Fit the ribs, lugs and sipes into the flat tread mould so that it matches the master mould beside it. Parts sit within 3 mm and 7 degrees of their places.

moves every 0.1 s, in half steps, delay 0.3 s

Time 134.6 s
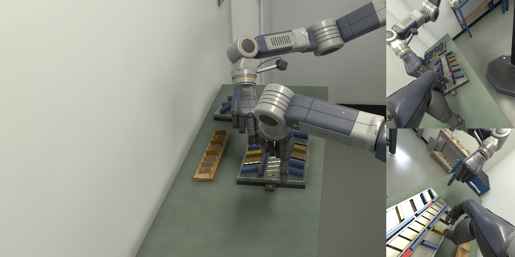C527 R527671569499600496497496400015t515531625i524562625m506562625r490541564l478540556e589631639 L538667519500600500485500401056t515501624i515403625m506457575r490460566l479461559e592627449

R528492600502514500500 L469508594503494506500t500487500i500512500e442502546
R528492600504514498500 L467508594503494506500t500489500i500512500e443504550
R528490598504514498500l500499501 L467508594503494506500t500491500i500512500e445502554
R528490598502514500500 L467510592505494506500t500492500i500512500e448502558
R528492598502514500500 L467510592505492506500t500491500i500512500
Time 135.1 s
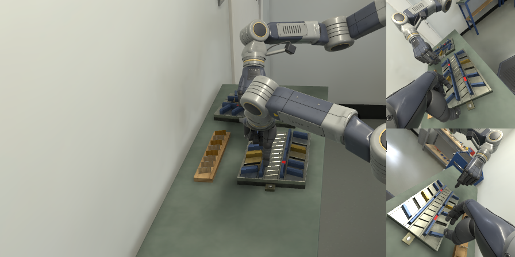C527 R534669596499600498483498401015t515531625i524562625m506562625r490541566l479540559e603635656 L529670542496600502490502401028t515483625i515422625m506457575r490460566l479461559e578628460

R525492592502512498500 L467508592503492506500t500490500i500511500
R522492582502512498500 L467508592503494506500t500490500i500505500
R519494566502510498500 L467508592505494506500t500496500i500504500e459494573
R515496547502506500500 L467510592505492506500e462490576
R509496527502504500500 L465510592503492506500t500496498i501507498m500500499r500500499
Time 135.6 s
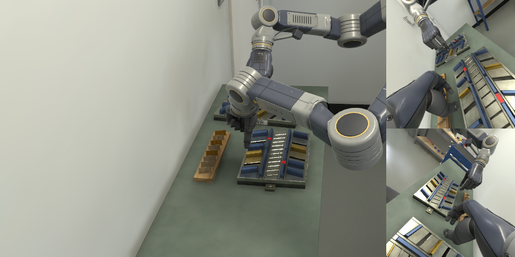C527 R540667622500600499470499404015t515531625i524562625m506562625r490540566l478539560e617636666 L519673567492600504496504400006t515469625i515439626m506457575r490460566l479461559e564628477

L467508592503494506500t500499500i500501500m500499500r500499500
L469508586503494506500t500499500
L471508575503494506500
L478504561503496506500
L484502542503496506500
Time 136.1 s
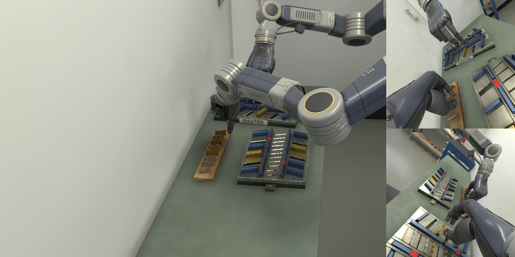C527 R542667629500600500467500406015t515531625i524562625m506562625r490540566l478539560e620636667 L510676593489599506502506400002t515466624i516442625m506456574r490460566l479461559e556625499

L490500523
hold
L502498500
hold
hold
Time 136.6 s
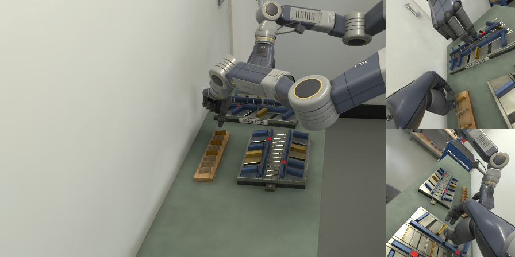C527 R542667629500600500467500406015t515531625i524562625m506562625r490540566l478539560e620636667 L505677603486599507504507400002t515466624i516441626m506456575r490459566l479461559e555624510

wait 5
R502500496 L502498496
L501498494
hold
hold
hold
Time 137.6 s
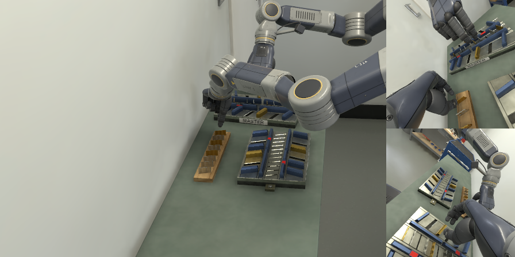C527 R542667629500600500467500406015t515531625i524562625m506562625r490540566l478539560e620636667 L505677603485599507504507400002t515466624i516441626m506456575r490459566l479461559e555625509

L502516498e501502506
L502534498e503510510
L504538498e507516509
L502530498e507514509
R502498498 L502516498
hold
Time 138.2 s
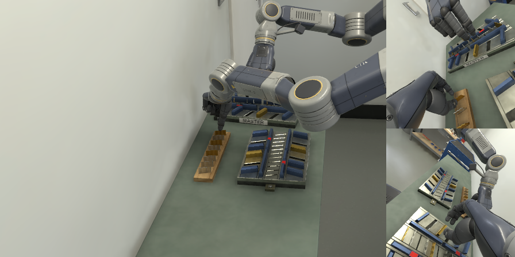C527 R542667629500600500467500406015t515531625i524562625m506562625r490540566l478539560e620636667 L505682603486599507504507400002t515466624i516441626m506456575r490459566l479461559e556627510

hold
Lt500496500i501505500
L502498498t500495500i501506500
Li501506500
Lt500495500i501505499
Lt500496500i500502500
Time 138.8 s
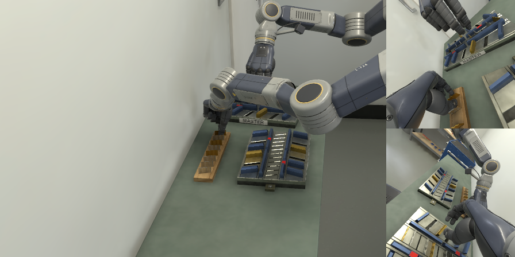C527 R542667629500600500467500406015t515531625i524562625m506562625r490540566l478539560e620636667 L505685603485599507504507400000t515464624i516443626m506456575r490459566l479461559e556628511

Lt500499499i500503499
L504496498t500495498i501508497m500500498r500500499l500500499
L502482498t501491496i502513495m500500497r500500497l500500497
L504466498t501489496i502513495m500500497l501500497
L512450495t501489496i502511496m500500497r500500497
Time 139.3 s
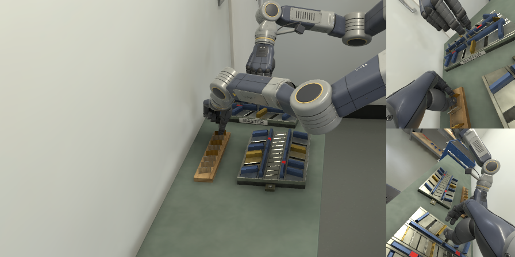C527 R542667629500600500467500406015t515531625i524562625m506562625r490540566l478539560e620636667 L505685603485599507504508400000t515461625i516447626m506456574r490459566l479461559e556628510

L525446491m500500497r500500497l501499498
L551462489m500500497l501499498e496488462
L571486485m500500497r500500497l500500498e503500453
L563498486m500500497r500500497l500500498e506506463
L545498489e506506479
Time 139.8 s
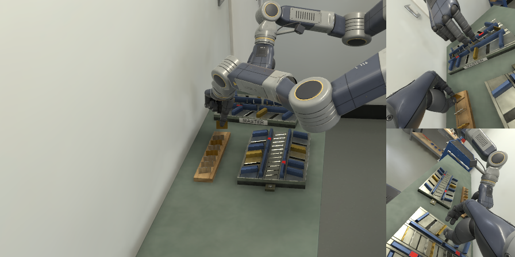C527 R542667629500600500467500406015t515531625i524562625m506562625r490540566l478539560e620636667 L509674602485599507504508400000t515460624i517448625m506456569r490459562l479460555e555624504

L524500496m500500497r500499497l500499498e503502492
L508500497
hold
Lm500499498r499499499l500499499
L506498497
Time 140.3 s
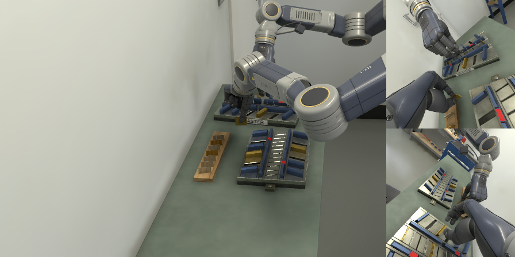C527 R542667629500600500467500406015t515531625i524562625m506562625r490540566l478539560e620636667 L521674599485599507504508400000t515460624i517448626m506456565r490459558l479459552e556625498

L520498496502498502500
L539496492503496506500
L563494486501494512500
L581494482501494514500
L589496481504492516500
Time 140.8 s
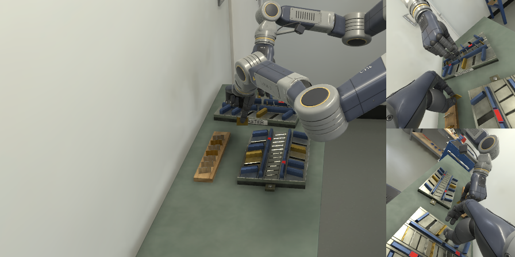C527 R542667629500600500467500406015t515531625i524562625m506562625r490540566l478539560e620636667 L523674599484598507505508400000t515460624i517448626m506455563r490458556l478458551e557625495

L587498481504492516500
L571508485501494512500e524534483
L551520489501496508500e521530492
L529526493500498504500e518526496
L512526497e512518499
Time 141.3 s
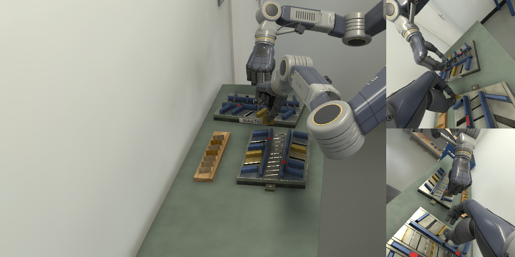C527 R542667629500600500467500406015t515531625i524562625m506562625r490540566l478539560e620636667 L544673595471595509510512401000t515460624i517448626m506455563r490458556l478458551e563633486

L504516498e504506502
Le500500502
hold
L502500500
L502500500500498500500t503489496r500499499
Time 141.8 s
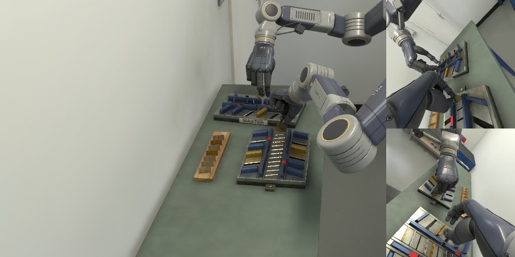C527 R542667629500600500467500406015t515531625i524562625m506562625r490540566l478539560e620636667 L549678594468594508511512401000t515460624i517448626m506455563r490458556l478458551e566637486

L502502500500496500500
L502506498502494500500
L500508500
L498508500
L502506500
L506504497500500498500
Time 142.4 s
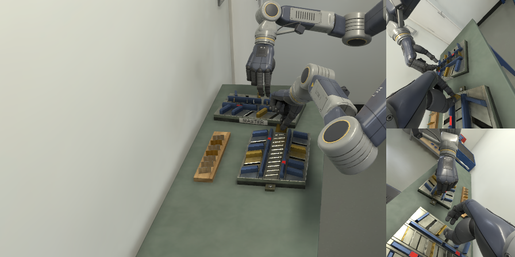C527 R542667629500600500467500406015t515531625i524562625m506562625r490540566l478539560e620636667 L549680594468594508515513402000t515460624i517448626m506455563r490457556l478458551e568639486

L504502498501500488500
L496504498502500478500
L492508499502500476500
L494510499502500478500
L498506498501500486500
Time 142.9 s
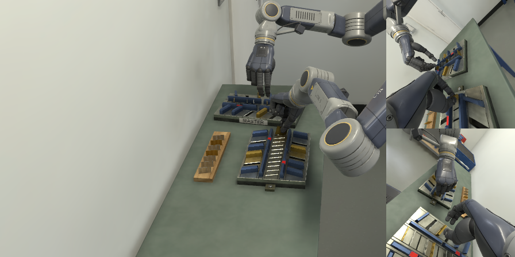C527 R542667629500600500467500406015t515531625i524562625m506562625r490540566l478539560e620636667 L549681594474596508516512402000t515460624i517448626m506455563r490457556l478458551e567638486

hold
hold
hold
Lt502492498i501509497
L502502498t500497499i500503499
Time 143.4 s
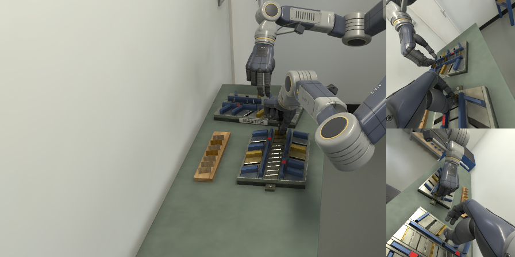C527 R542667629500600500467500406015t515531625i524562625m506562625r490540566l478539560e620636667 L548683594487599509517511402000t515460624i517448626m506455563r490457556l478458551e565636486

Lt500501500i500499500
Lt500502500i500498500
Lt501503500i500497500
Lt501504500i500497500
Lt501504500i500497500
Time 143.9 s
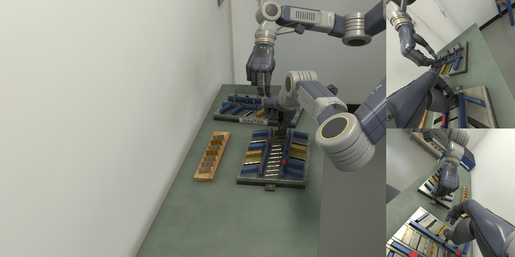C527 R542667629500600500467500406015t515531625i524562625m506562625r490540566l478539560e620636667 L548683594487599509517511402000t514461624i516446626m506455563r490457556l478458551e565636486

Lt501504500
Lt501504501
hold
L502496500t500504501
L502476500e490484499
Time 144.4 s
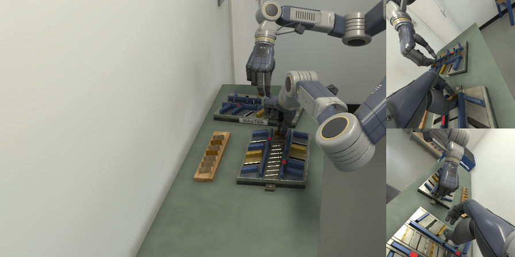C527 R542667629500600500467500406015t515531625i524562625m506562625r490540566l478539560e620636667 L548683594487599509517511402000t515464623i516443626m506455563r490457556l478458551e565636486

L496458498t500502500e484474500
L470456499500502500500t500498500i499498500m500502503r500502504l501502502e478466502
L444466502500506500500m500501503r500501504l501503503e475462509
L416482505498508502500m500501507r500502507l500501504e476464519
L402498504498508502500m500500504l500501503e479474528
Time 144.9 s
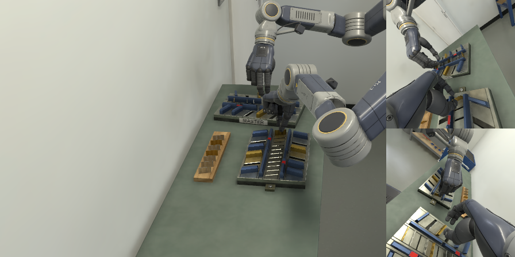C527 R542667629500600500467500406015t515531625i524562625m506562625r490540566l478539560e620636667 L545677594487599508517511402003t515467624i516442626m506455563r490458557l478459551e562631486

L396506505498508502500r500500504e482484536
L396506503498508502500m500500502r500500502l500500502e484492544
L406506502498508502500m500500502r500500502l500500502e487494550
L418506502498508502500t500501500m500500502r500500502e489494551
L438504502500506502500m500500502l501500502
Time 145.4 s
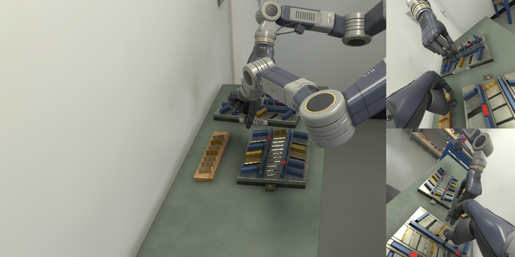C527 R542667629500600500467500406015t515531625i524562625m506562625r490540566l478539560e620636667 L519676595487599507509509401001t515465624i516440626m506456569r490459564l478461556e557625494

L460502500500504502500m500500502r500500501
L482500498m500500502l501500502
L496498498m500500502
hold
hold
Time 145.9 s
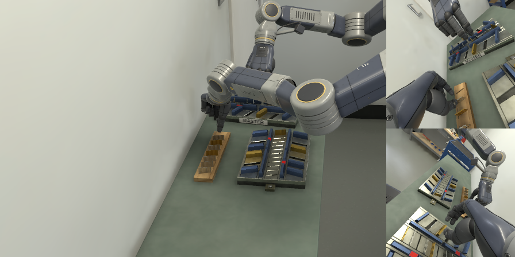C527 R542667629500600500467500406015t515531625i524562625m506562625r490540566l478539560e620636667 L504677596486599507504508400002t515466624i516441626m506456573r490460566l479461559e555624503

L502516498
L502534496500498502500
L502538496
L502530498
L504516500
L504504498
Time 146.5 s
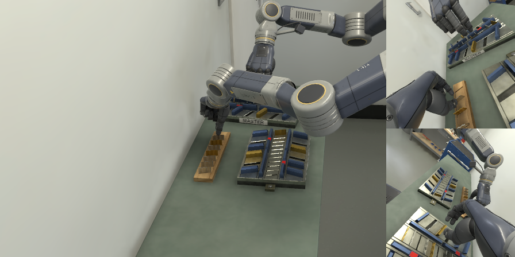C527 R542667629500600500467500406015t515531625i524562625m506562625r490540566l478539560e620636667 L503682595485599507505508400002t515466624i516441626m506457574r490460566l479461560e556627504

hold
Lt500497500i501505500
Lt500496500i501506500
Li501507499
Lt500496500i501506499
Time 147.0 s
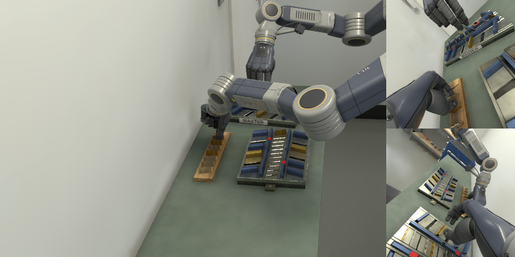C527 R542667629500600500467500406015t515531625i524562625m506562625r490540566l478539560e620636667 L503685595485599507505508400001t515466624i516441626m506457574r490460566l479461560e557628504

Lt500496500i500501499
Li500501500
L502496498t500499499i501504499
L502482498t500496498i501509497m500500499r500500498l500500499
L504466500t500492497i502513495m500500497r500500497l500500497e492480497
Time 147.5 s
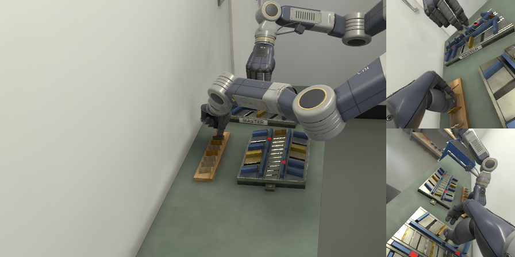C527 R542667629500600500467500406015t515531625i524562625m506562625r490540566l478539560e620636667 L503685595485599507505508400000t515461624i516445626m506457574r490460566l479461560e557628504

L512450497t501490496i502513495l501500497e489472487
L525444493t501489496i502511496m500500497r500500497
L551462489i502510496m500500497r500500497l501499497
L571486487m500500497
L565498489m500500497r500500497l500500498
